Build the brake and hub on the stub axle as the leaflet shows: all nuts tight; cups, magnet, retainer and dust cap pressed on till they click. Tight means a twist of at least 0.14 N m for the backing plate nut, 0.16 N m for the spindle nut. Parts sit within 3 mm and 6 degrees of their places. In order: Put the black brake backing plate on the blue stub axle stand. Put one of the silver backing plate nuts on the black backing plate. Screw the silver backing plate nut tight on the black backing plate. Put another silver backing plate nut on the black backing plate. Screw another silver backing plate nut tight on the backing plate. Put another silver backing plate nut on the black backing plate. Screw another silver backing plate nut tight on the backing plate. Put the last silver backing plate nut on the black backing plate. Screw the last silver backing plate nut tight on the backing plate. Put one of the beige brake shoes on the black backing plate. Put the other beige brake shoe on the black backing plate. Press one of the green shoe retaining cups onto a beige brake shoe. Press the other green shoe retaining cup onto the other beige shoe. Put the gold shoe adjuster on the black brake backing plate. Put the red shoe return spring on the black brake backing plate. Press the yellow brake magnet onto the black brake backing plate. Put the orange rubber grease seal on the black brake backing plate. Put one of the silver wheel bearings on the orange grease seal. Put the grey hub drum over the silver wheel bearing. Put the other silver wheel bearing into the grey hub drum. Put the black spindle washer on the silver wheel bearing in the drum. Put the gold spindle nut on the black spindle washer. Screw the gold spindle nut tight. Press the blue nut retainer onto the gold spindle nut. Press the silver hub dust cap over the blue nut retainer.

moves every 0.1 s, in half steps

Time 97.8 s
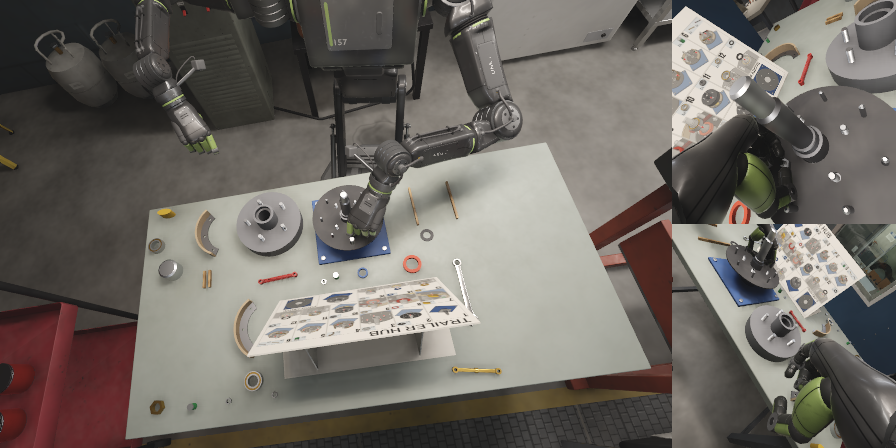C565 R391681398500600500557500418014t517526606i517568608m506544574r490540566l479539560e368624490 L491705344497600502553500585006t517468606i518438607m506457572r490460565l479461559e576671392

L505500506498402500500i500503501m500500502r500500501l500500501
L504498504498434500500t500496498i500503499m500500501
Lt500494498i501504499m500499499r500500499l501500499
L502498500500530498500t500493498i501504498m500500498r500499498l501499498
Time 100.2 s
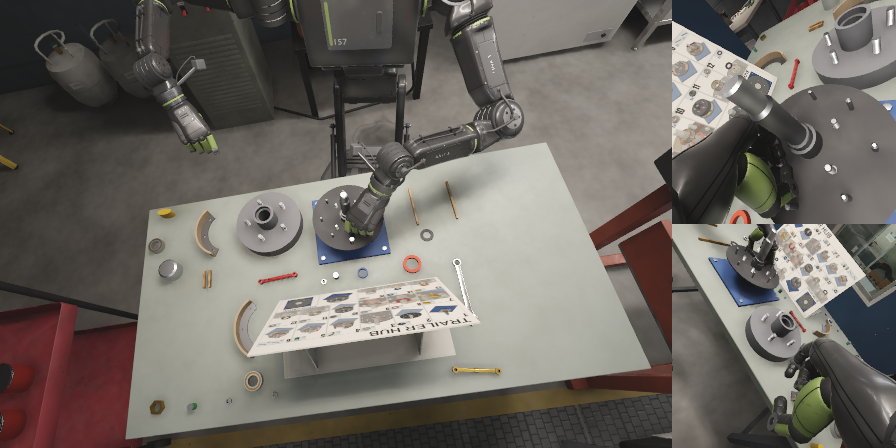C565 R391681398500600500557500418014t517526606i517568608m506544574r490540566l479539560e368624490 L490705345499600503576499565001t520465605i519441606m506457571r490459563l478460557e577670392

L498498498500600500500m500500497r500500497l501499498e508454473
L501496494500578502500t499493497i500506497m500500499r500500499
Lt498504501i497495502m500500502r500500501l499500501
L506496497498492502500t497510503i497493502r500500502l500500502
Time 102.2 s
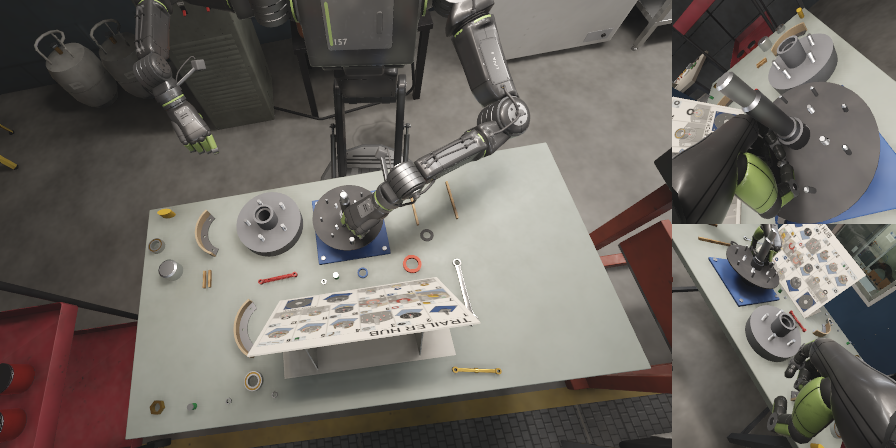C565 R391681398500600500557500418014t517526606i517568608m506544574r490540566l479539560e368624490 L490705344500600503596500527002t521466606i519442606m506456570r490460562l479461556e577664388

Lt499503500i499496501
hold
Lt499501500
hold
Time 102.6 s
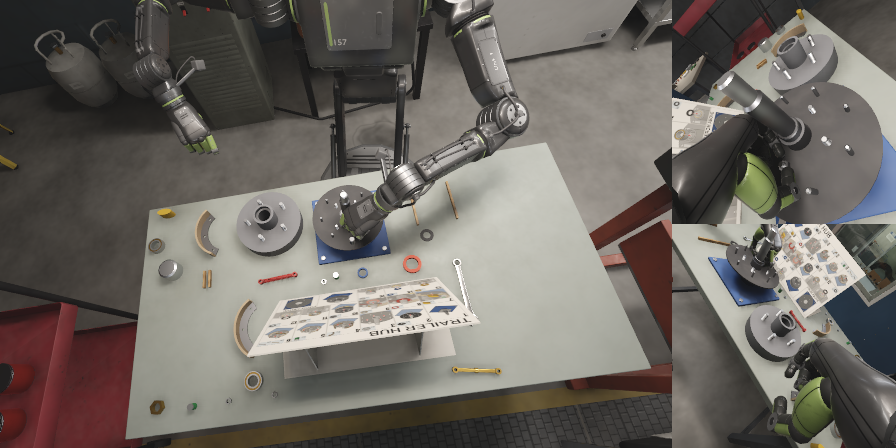C565 R391681398500600500557500418014t517526606i517568608m506544574r490540566l479539560e368624490 L490705344499600503596500527007t520469606i518438607m506456570r490460562l478461557e577664388

L502498504500490500500
L504498502500456500500t499500500e505522516
L506500501500424500500
L506500503498404500500e490540523
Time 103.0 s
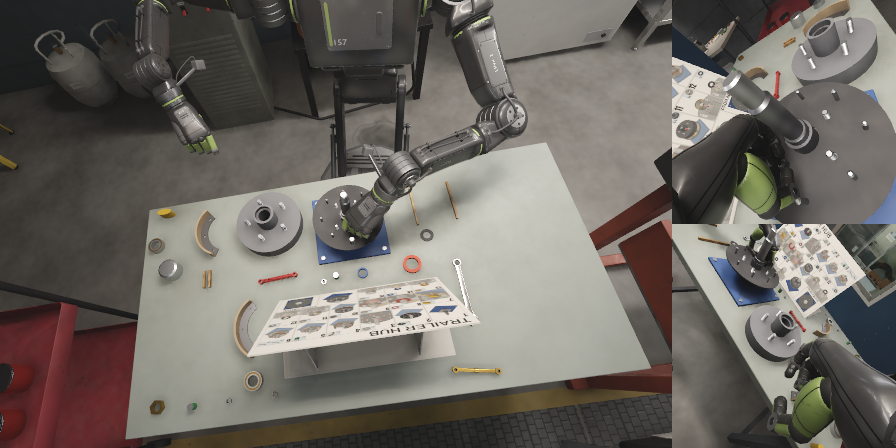C565 R391681398500600500557500418014t517526606i517568608m506544574r490540566l479539560e368624490 L491705344499600503579499561007t519469606i518438607m506456570r490460562l478461557e578668391

L504498504498398500500
L503498506500398502500
L503500508498406502500t501501500i500501500m500500504r500500504l500500503
L504498504498438500500t499496499i500503499m500500503r500500502l501500502
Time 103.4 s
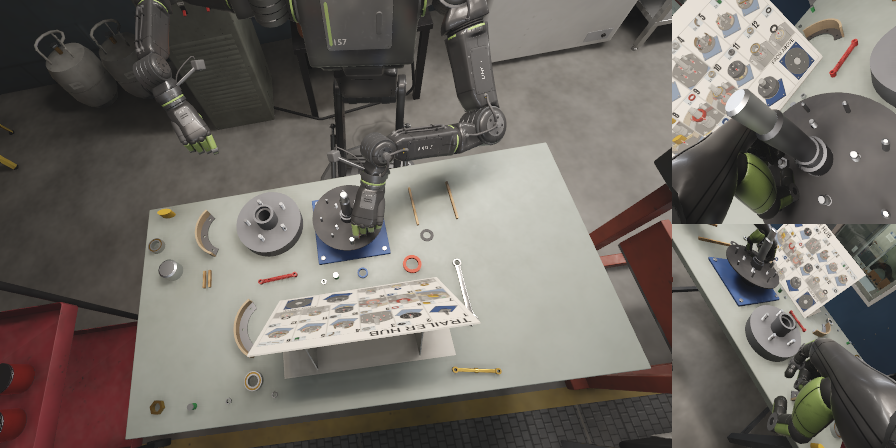C565 R391681398500600500557500418014t517526606i517568608m506544574r490540566l479539560e368624490 L491705345496600501521500598006t518469606i518438607m506457573r490460565l478461558e569676394

L502498502498482498500t500495498i501504498m500500501l501500500
L502500498500536498500t499497501i500502501m500500501r500500501l500500501
L502500498500580498500t501494498i501506498m500500499r500500499l500501500
L502500498500600498500t501488494i502510495m500500497r500500497l500500498
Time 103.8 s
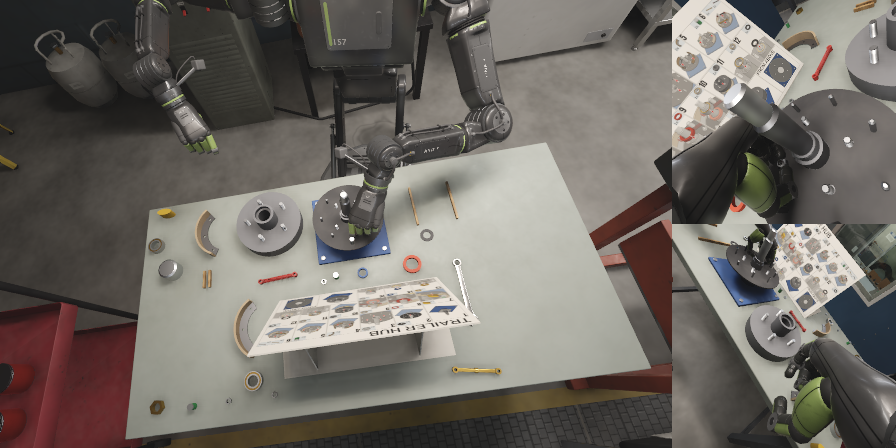C565 R391681398500600500557500418014t517526606i517568608m506544574r490540566l479539560e368624490 L491705345498600501553500585003t519466606i518441607m506457573r490460565l479461559e573675394

L500498500502604500500t501486492i502512493
L498498500502600502500t499488493i502510494m500500497r500500497l501499497
L498498500500594502500t498491495i502508495m500500498e501456472
L502496496498562502500t499498499i501502499m500500499r500500499l501500500
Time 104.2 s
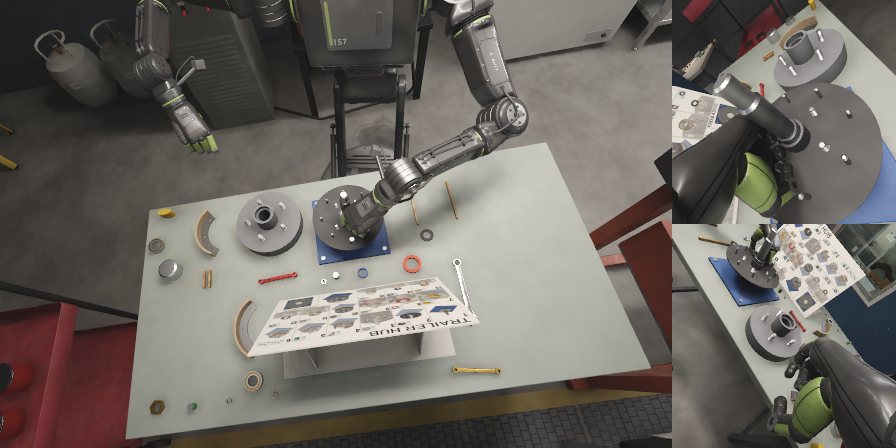C565 R391681398500600500557500418014t517526606i517568608m506544574r490540566l479539560e368624490 L490705345500600503595499531000t521464605i519443606m506456569r490460561l479460555e577666389

L503496494498520502500t499502501i499497501m500500502r500500501l500501502
L505496493500470502500t499505502i499494501m500500502
L506498495500430500500t498505502r500500501
L506500499498410500500
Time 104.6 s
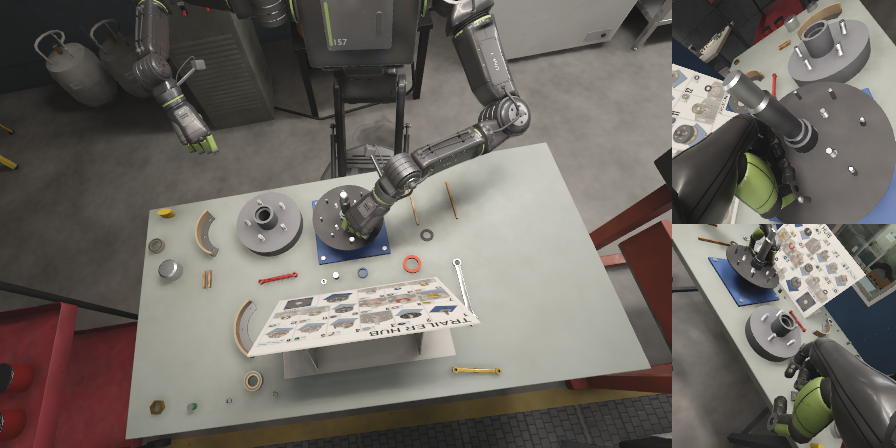C565 R391681398500600500557500418014t517526606i517568608m506544574r490540566l479539560e368624490 L491705344499600503582499558006t521468607i518438607m506457571r490460562l479461557e578666390

L504498504498404502500t499501499
L504498504498402502500
L505500508498400500500t499501500i500500501m500500503r500500503l500500502
L504498504498424500500t498497499i500501500
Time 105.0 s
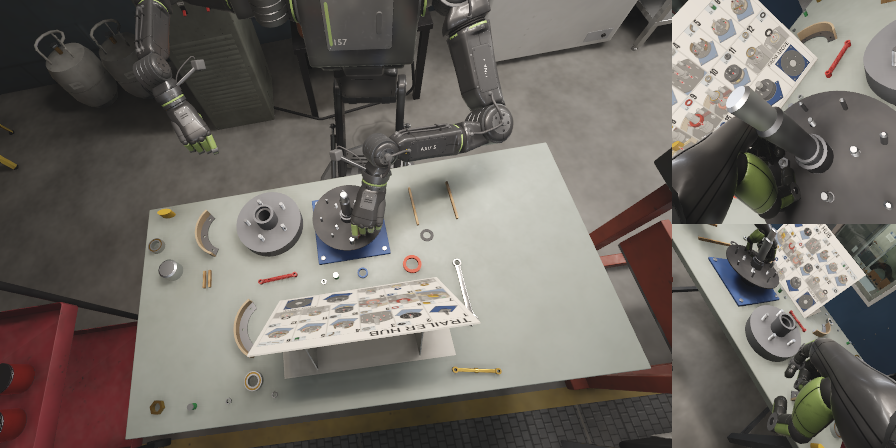C565 R391681398500600500557500418014t517526606i517568608m506544574r490540566l479539560e368624490 L491705345497600501525500597007t519469606i518438607m506457572r490460564l479461558e572673392

L502498502500462500500t499489496i501509496m500500501r500500501l500499500
L502500500500516498500t501481490i503516490m500500497r500500497l501499498
L500500500500566498500t499498499i500501500m500500501r500500501l501500500
L500500500502596498500i500501500m499500500r499500500l501500500
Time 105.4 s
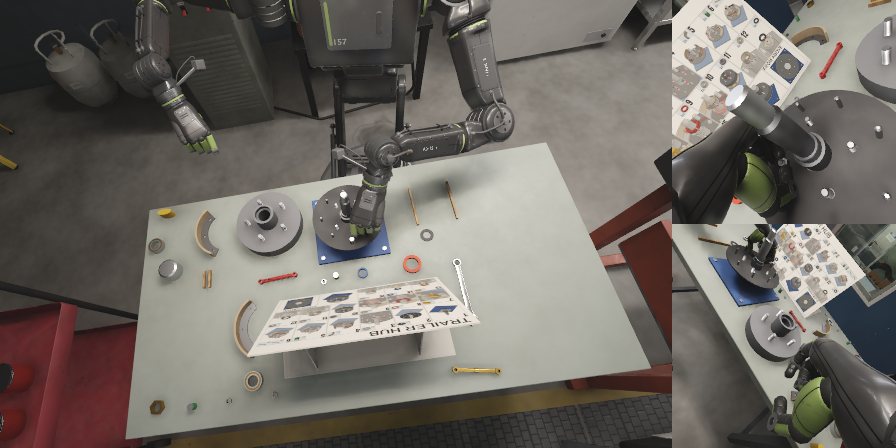C565 R391681398500600500557500418014t517526606i517568608m506544574r490540566l479539560e368624490 L491705345498600501546500589002t519466605i518441606m507457572r490460564l479461558e573673392

L498500498502604500500t499497499m500500499r500499499l500500499
L498500500500602500500t499495498i501504499m500500497e528456481
L498498500500596502500t499494498i501505499m500500497r500499498l500500498
L500496496500578502500t499496499i500502499m500500499r500500499l500500499e494466478
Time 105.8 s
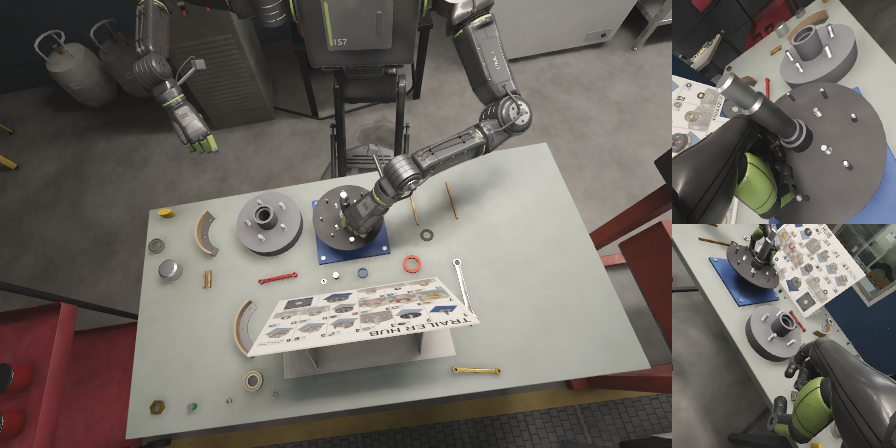C565 R391681398500600500557500418014t517526606i517568608m506544574r490540566l479539560e368624490 L490705345500600503593499537002t520466606i519442606m506457569r490459562l479461556e578664389

L500496496498540502500t499500500i500499500m500500501r500500501l500500501
L502498496498496502500t499502500i499496500m500500502e498508504
L504500496500452502500t498503500e504530518
L506498497500418502500
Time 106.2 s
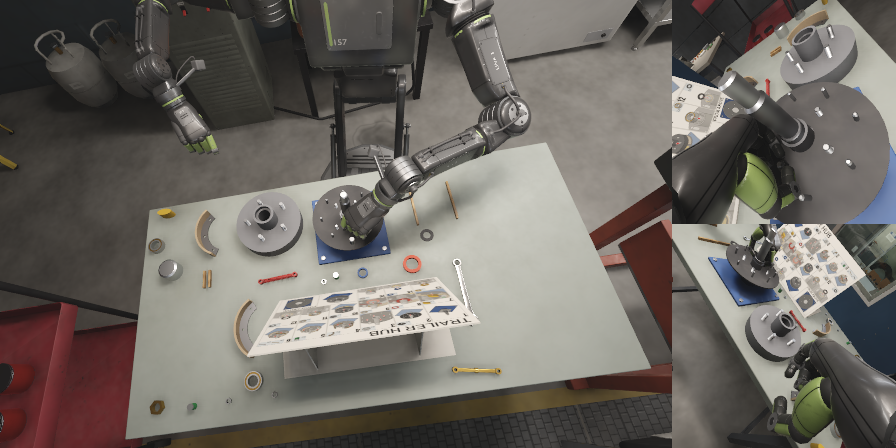C565 R391681398500600500557500418014t517526606i517568608m506544574r490540566l479539560e368624490 L490706344499600503587499550006t520468606i518439606m506457571r490459563l479461557e578665389

L506498499498402502500i500499500
L506498503498398500500
L503498508500400500500t501501500
L503500508498412502500t500499500i500499501m500500503r500501503l500500502
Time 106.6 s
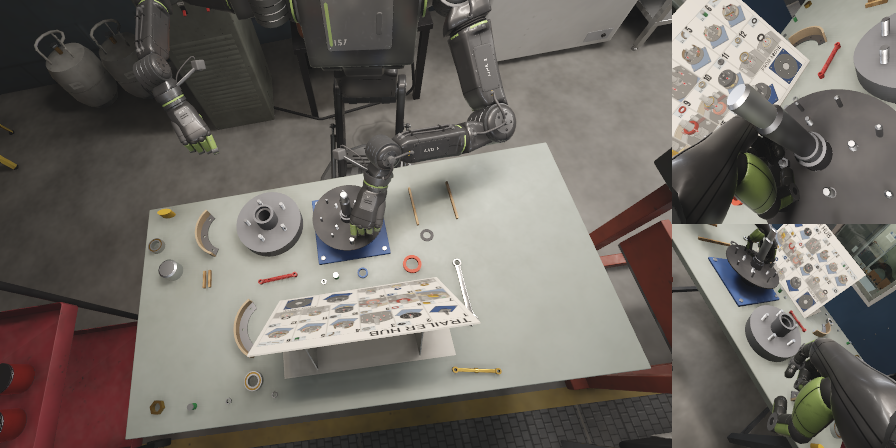C565 R391681398500600500557500418014t517526606i517568608m506544574r490540566l479539560e368624490 L491705344497600501531500595007t519469606i518438606m506457571r490459564l479461558e573672392

L502498504498446500500t500490496i501507497m500500501r500501501l500500501
L502498502500492498500t501481491i503515492m500500498r500500498l500500498
L500500500500548498500t499500500i499500501m500500501r500500501l500500501
L500500498500588498500t500498499i499501500m500500501r499500500l501500500
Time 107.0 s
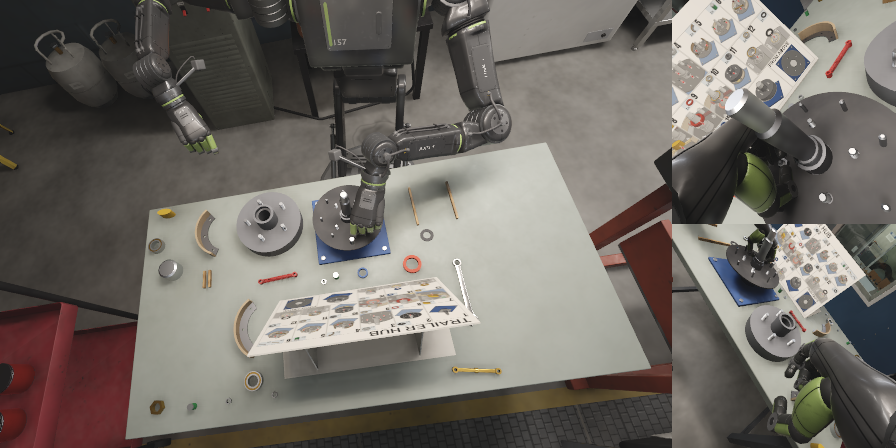C565 R391681398500600500557500418014t517526606i517568608m506544574r490540566l479539560e368624490 L491705345498600501540500592002t518466605i520441606m506457572r490460565l478461558e571673392

L500500498502602498500t500497499m500500499r500500499l501500500
L498500500502602500500t500495498i500503499l500500498
L498500500500600502500t499494498i501505499m500500497r500500497l500500498e516454478
L498498498500592502500t499495498i500503499
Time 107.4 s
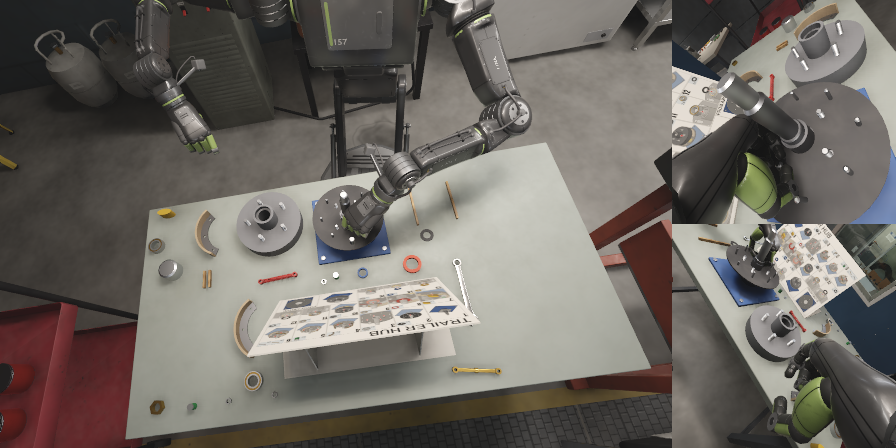C565 R391681398500600500557500418014t517526606i517568608m506544574r490540566l479539560e368624490 L490705345500600503591499542002t520466606i519442607m506457570r490460562l479461556e579665389

L500496496500556502500t500499500i500500499m500500501r500500501l501500500
Lt499502500i500497500l500500501
L502498496500502502500t498503500i499495500
Lt498503500l500500501
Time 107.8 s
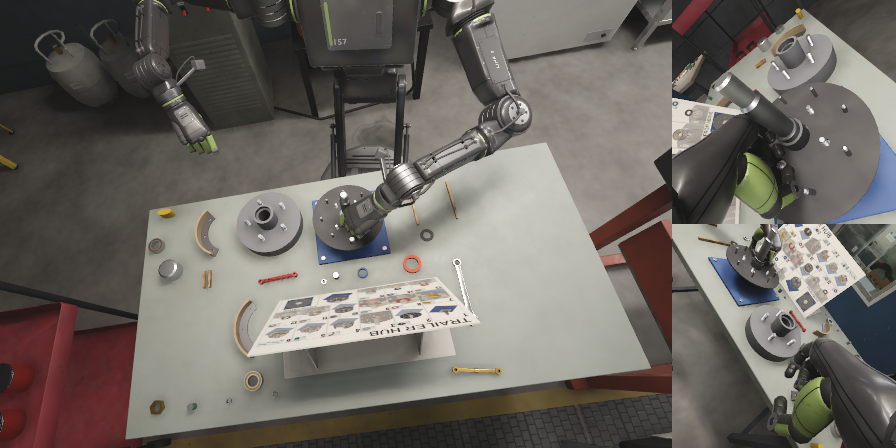C565 R391681398500600500557500418014t517526606i517568608m506544574r490540566l479539560e368624490 L490705344500600503596500527006t521468606i518439606m506457571r490460563l478461557e577662387

hold
hold
L502496504498460500500e505526516
L504498504498420500500
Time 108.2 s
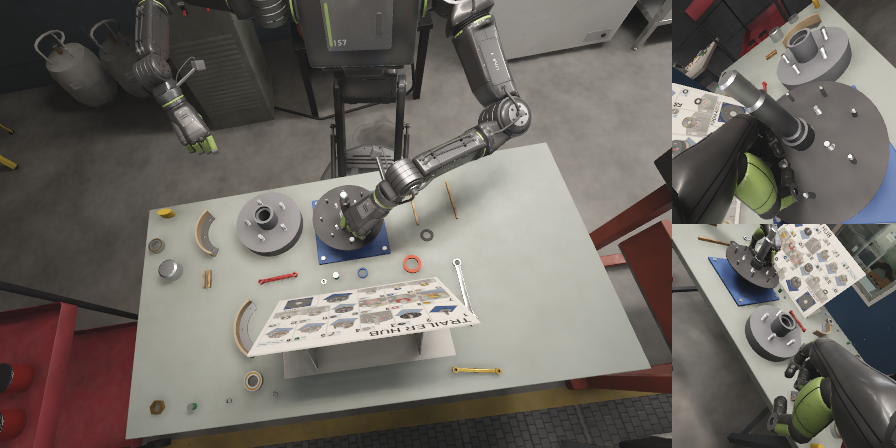C565 R391681397500600500557500418014t517526606i517568608m506544574r490540566l479539560e368624490 L490705344499600503589499546007t520469606i518438606m506457571r490460564l479461558e578664389

L507498505498404502500
L504496504498402502500
L503498506500400502500t501501500
L503500508500404502500t500502501i500503502m500500503r500500503l500500502
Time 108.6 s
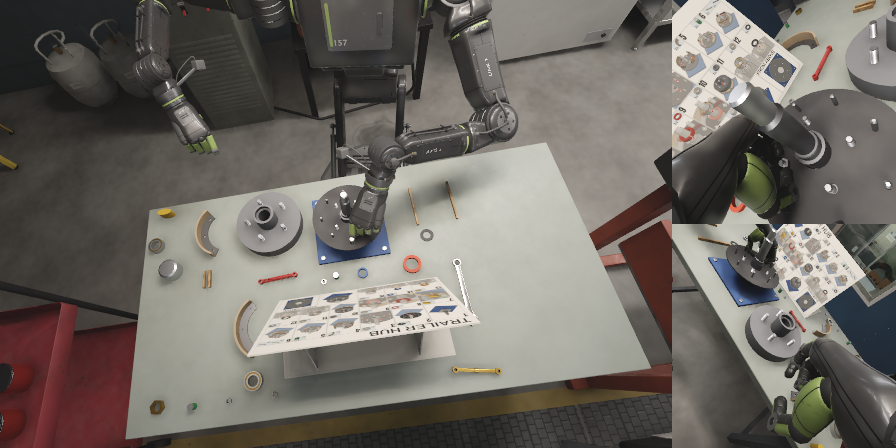C565 R391681398500600500557500418014t517526606i517568608m506544574r490540566l479539560e368625490 L491705344497600502537500593007t519469606i518438606m506457571r490460564l479461558e574672392

L504500504498436500500
L502498504498474500500i500504501
L502500502i501505500
Li501505500
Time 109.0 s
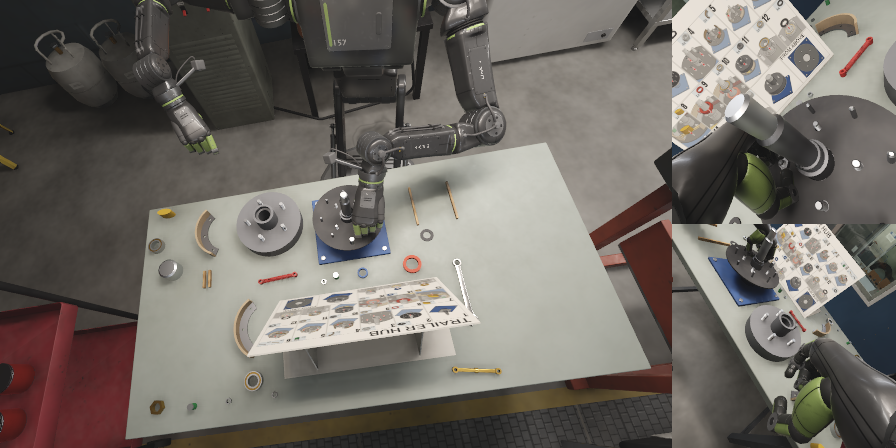C565 R391681398500600500557500418014t517526606i517568608m506544574r490540566l479539560e368625490 L491705344496600500518500598006t517470607i518442608m506457574r490460566l478461560e569675393

Lt501492497i501507496m500500499r500500499l501500499
Lt502483491i503514490m500500497r500500497l501500497
Lt503477486i505520484m500500497
Lm500500497r500500497l500500497
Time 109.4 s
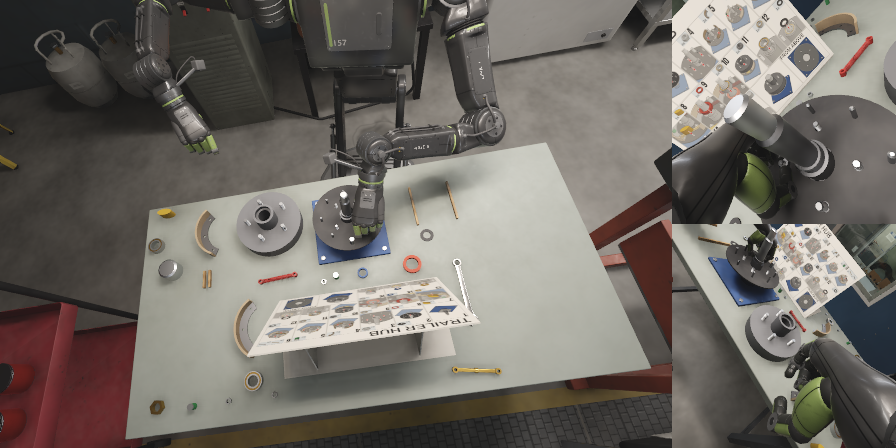C565 R391681398500600500557500418014t517526606i517568608m506544574r490540566l479539560e368625490 L491705344497600500518500598002t518466606i518442608m507457571r490460564l479461557e569675393

Lt503477486i505522483m500500497r500500497l500500498
Lm500500497l500500498
Lm500500497r500500497l501499498
L502500502500502500500i505523482m500500497l501499498
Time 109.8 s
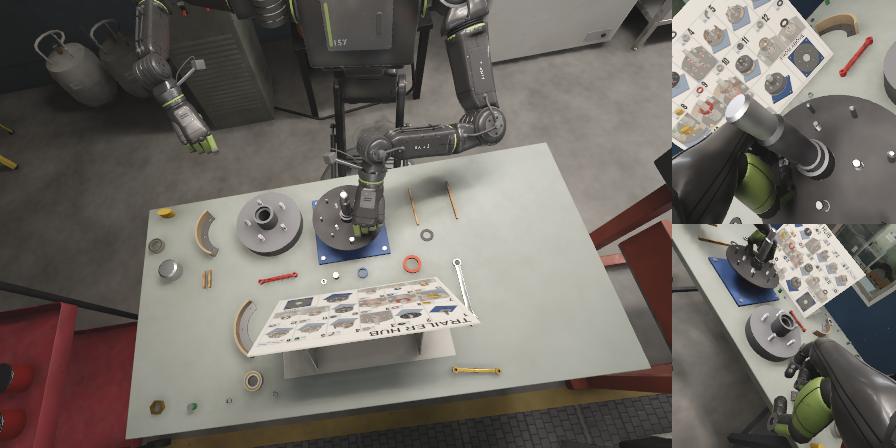C565 R391681398500600500557500418014t517526606i517568608m506544574r490540566l479539560e368625490 L491705344497600500518500598001t518465606i519442609m507457567r491460560l479460554e569675393

L502500502500520500500m500500497r500500497l500499498
L500500500500542498500
L500500500500554498500m500499498r499499498l500500498
L498500500500556500500
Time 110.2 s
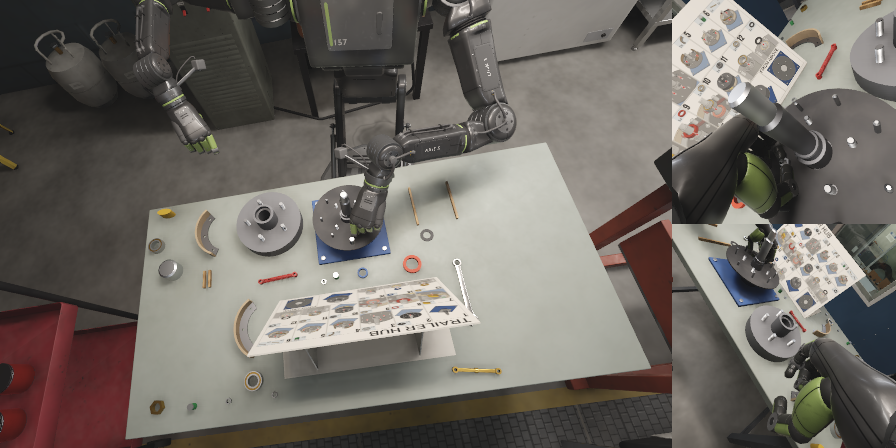C565 R391681398500600500557500418014t517526606i517568608m506544574r490540566l479539560e368625490 L491705344498600501547500588001t520465606i518442609m507456564r490459558l479459552e573673392

L498500500500548502500
L498500500500536502500m500499499r500499499l500499499
L498500502500520500500
L498500502t500482489i504519487
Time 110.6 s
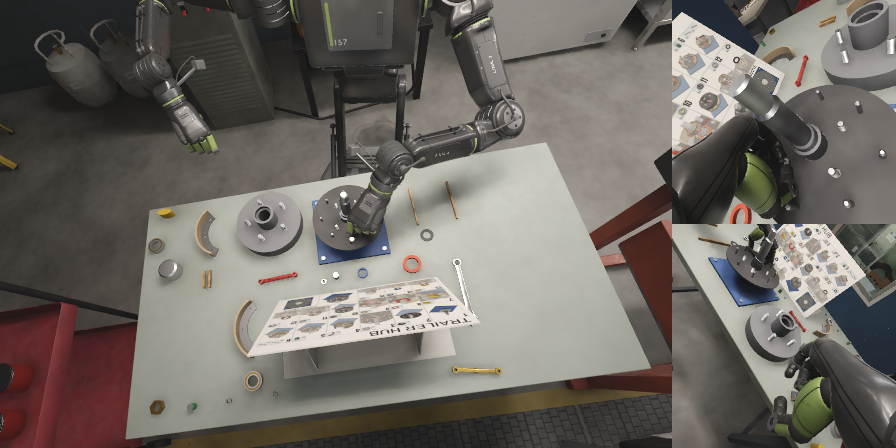C565 R391681398500600500557500418014t517526606i517568608m506544574r490540566l479539560e368625490 L491705344498600502564500577002t520466606i518442609m507455563r490459557l478458551e577670392

L498498502t500493496i502508495
Lt500501500i500499500m500501501r500501501l500501501
L498496502t500503500i499497500
L498496502500506500500t500505500i499495500
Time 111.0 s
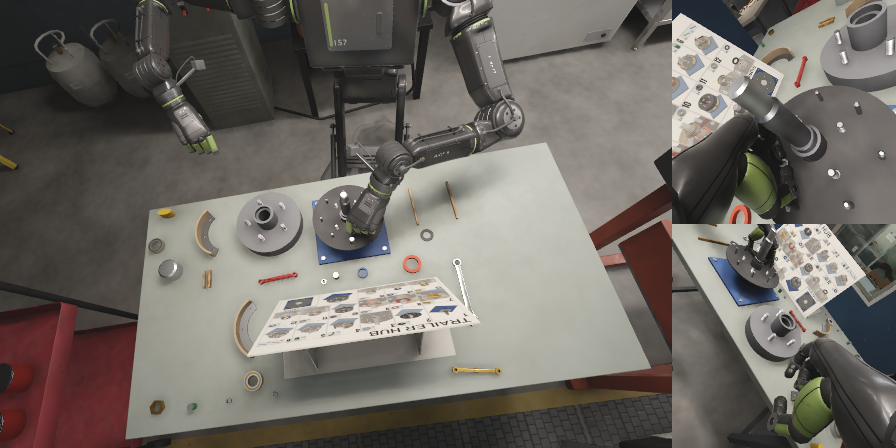C565 R391681398500600500557500418014t517526606i517568608m506544574r490540566l479539560e368625490 L491705344498600502565500576005t520468606i518440609m507456564r490459557l478459552e577670392

L500496502500530500500t499506502i499493500m500501504r500500502l500500502
L500498502500560500500t498502500i499496499m500500506r500499505l501502503
L504500500500576500500i500498499m500500506l501501505
L504500500500576502500t498501500m500500506r500500503l500501503
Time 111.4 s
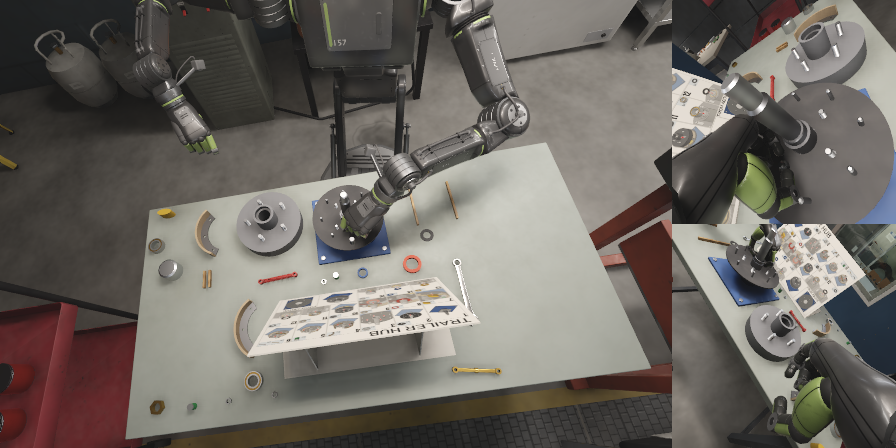C565 R391681398500600500557500418014t517526606i517568608m506544574r490540566l479539560e368625490 L490705344499600503591499542010t518471606i518436608m507456570r490459562l479461556e578666390

L500498500500550502500t499500500r500500502l500500502
L498496502500520502500r500500502l500500502
hold
Lm500500501r500500502l500500502
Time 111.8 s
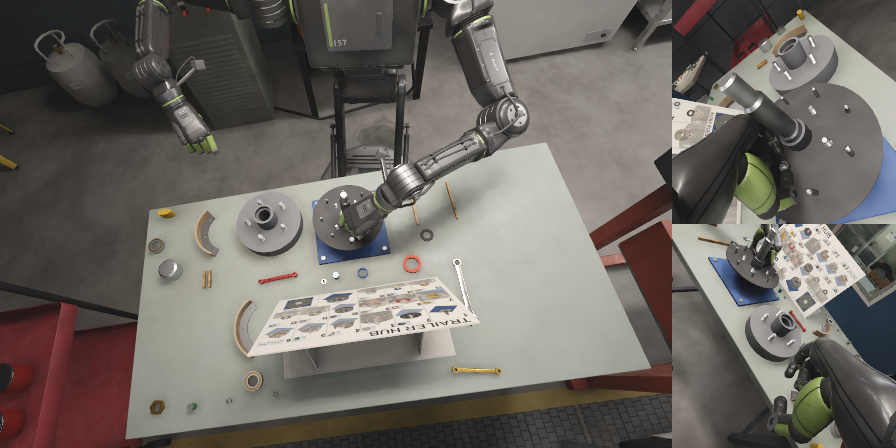C565 R391681398500600500557500418014t517526606i517568608m506544574r490540566l479539560e368625490 L490705344499600503596500527010t517471607i518435608m507457573r490459564l478461558e577664388

L504498502500496500500r500501502
L506500501500464500500t500497499i500503499m499500500r500501501
L506502501500428500500t500499500i500501500r500501501l501500501
L504500504498408500500
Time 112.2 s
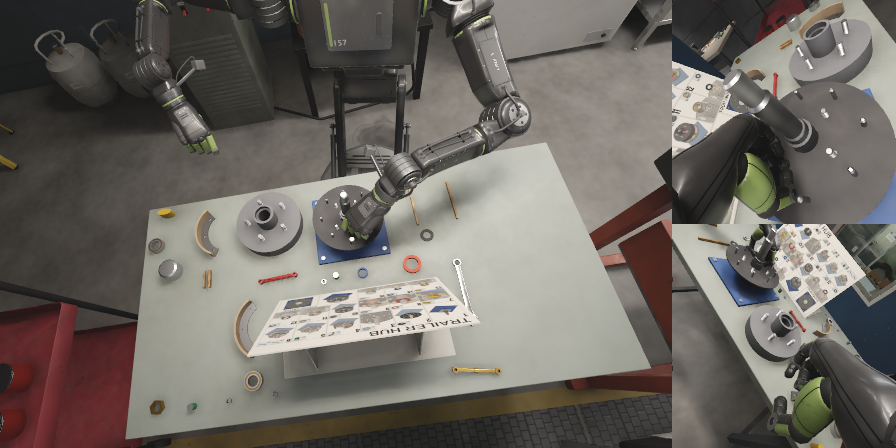C565 R391681398500600500557500418014t517526606i517568608m506544574r490540566l479539560e368625490 L491705344498600503581500559008t517469606i518437607m506457574r490460566l479461559e579666390

L504498504498402500500m500500501
L504498504498402502500
L503500508498402502500i500502500
L504500504498426500500t501497499i500504499m500500499r500500499l500500499
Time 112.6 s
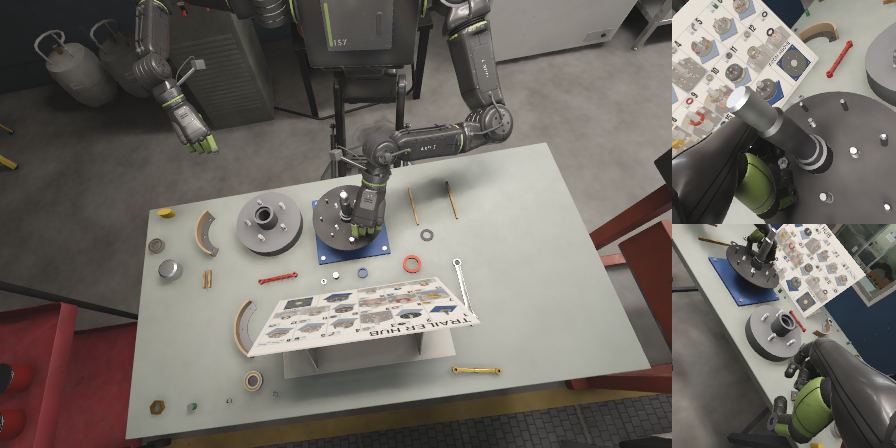C565 R391681398500600500557500418014t517526606i517568608m506544574r490540566l479539560e368625490 L491705345496600500524500597008t517469607i518437608m506457574r490460566l479461560e572673392

L502498502500466498500t501495498i501505498m500500498r500499498l500500498
L502498500500520498500t500499500i500501500m500499500r500499500l499500500
L500500498500570498500t500497499i500504499l500500501
L502498498500598498500t501493497i501506497m500500498r500500498l500499498
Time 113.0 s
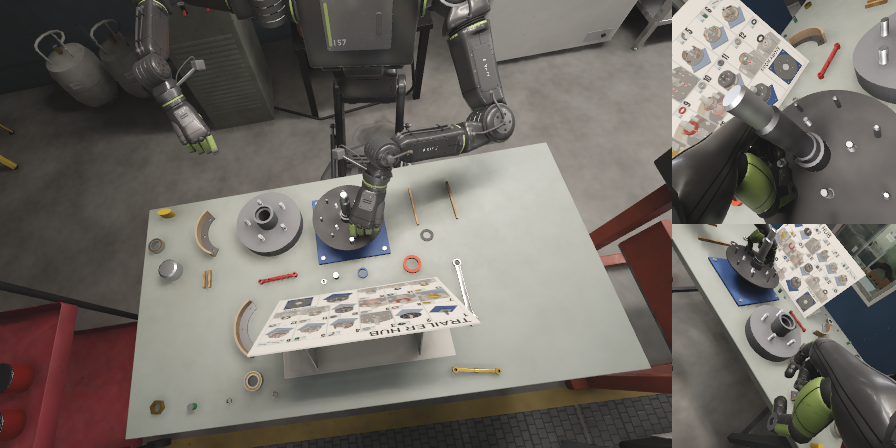C565 R391681398500600500557500418014t517526606i517568608m506544574r490540566l479539560e368625490 L491706344498600501547500588003t518466606i518441607m506456573r490459566l478461559e573673392

L500498500502604500500i501507497m500500497
L498498500502602500500t500491496i501507497m500500497r500500497e524452480
L498498500500596502500i501508497m500500497r500500497l501499498
L498498498500574502500t499495498i501505498m500500499r500500499l500500499e494468480
